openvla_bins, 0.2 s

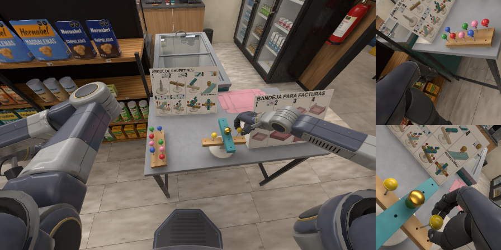R 251 24 653, 1 59 81, -34 -76 56, 23, tips 15 28 124, 24 66 125, 6 66 125, -9 41 63, -21 39 57. L -438 127 533, 0 62 79, -55 66 -52, 96, tips 15 12 123, 21 -106 124, 4 -106 125, -13 -107 122, -28 -104 102. Base. Head 0 52. Camera 1522, 0 -61 -79

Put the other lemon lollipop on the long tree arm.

128 129 129 128 128 128 53 128 128 128 128 128 128 128 128 128 128 128 128 128 128 128 128 128 128 128 128 128 255 128 128 128 128 128 128 128 128 128 128 128 128 128 128 128 128 128 128 128 128
